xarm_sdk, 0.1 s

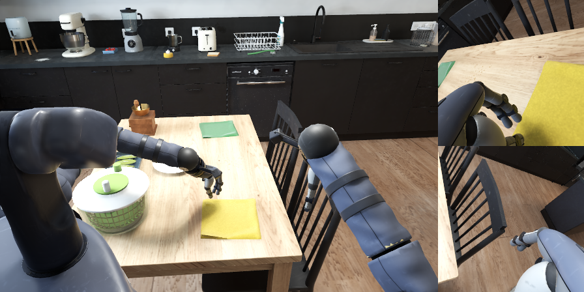R 584 -153 1023, 0 0 -100, 100 0 0, 96, tips 15 -12 123, 24 105 124, 6 106 125, -10 40 66, -21 39 60. L 610 235 813, 1 0 -100, -100 -8 -1, 14, tips 16 -32 125, 25 -61 126, 6 -61 126, -10 -41 65, -21 -39 59. Camera -8 -354 1488, 65 58 -49, 66 -75 -1
right.set_servo_cartesian([583.6, -153.4, 1023.3, -180.0, 0.0, 90.0])
right.set_gripper_position(850)
right.move_thumb(15.0, -12.3, 123.0)
right.move_index(23.7, 105.4, 124.3)
right.move_middle(6.1, 106.3, 125.3)
right.move_ring(-9.9, 40.0, 66.3)
right.move_little(-21.1, 39.1, 59.9)
left.set_servo_cartesian([610.4, 234.9, 813.2, -179.2, -0.1, -85.4])
left.set_gripper_position(126)
left.move_thumb(15.5, -32.0, 124.5)
left.move_index(24.8, -61.0, 126.3)
left.move_middle(6.4, -61.4, 125.5)
left.move_ring(-9.9, -40.7, 64.7)
left.move_little(-21.5, -39.3, 58.5)

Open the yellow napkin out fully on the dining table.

right.set_servo_cartesian([583.4, -153.2, 1023.4, -180.0, 0.0, 90.1])
right.move_thumb(14.9, -12.0, 123.1)
right.move_index(23.8, 105.4, 124.3)
right.move_middle(5.4, 106.3, 125.3)
right.move_ring(-10.0, 40.3, 66.2)
right.move_little(-21.4, 39.2, 60.2)
left.set_servo_cartesian([609.2, 236.3, 809.9, -179.2, -0.1, -76.9])
left.set_gripper_position(314)
left.move_thumb(15.0, -21.8, 123.9)
left.move_index(23.8, -71.8, 125.2)
left.move_middle(6.4, -72.5, 125.4)
left.move_ring(-9.9, -40.7, 65.9)
left.move_little(-21.3, -39.4, 58.7)
